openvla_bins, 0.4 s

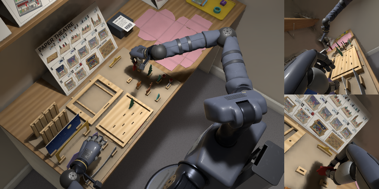R -35 -163 1562, -11 42 90, -78 -60 18, 0, tips 15 38 124, 16 53 126, 6 45 65, -10 41 58, -22 41 53. L -179 233 1306, 18 3 98, -40 92 4, 31, tips 15 -24 124, 21 -70 126, 4 -70 126, -12 -71 122, -27 -72 109. Base. Camera 2194, 7 -52 -85

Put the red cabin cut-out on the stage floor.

107 180 82 150 120 141 0 128 128 128 128 128 128 128 128 128 128 128 128 128 128 128 128 128 128 128 128 128 83 128 128 128 128 128 128 128 128 128 128 128 128 128 128 128 128 128 128
